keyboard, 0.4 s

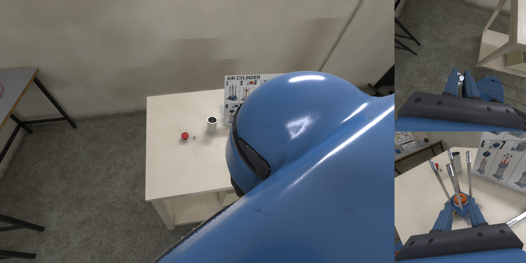R 321 796 525, -71 47 52, 59 0 81, 38. L -502 703 -50, -13 82 56, 98 0 21, 15. Base. Head -48 52. Camera 877, 0 79 61, 100 0 0

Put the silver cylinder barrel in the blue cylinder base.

R> d25 r41 q11 l10 z40 L> x15
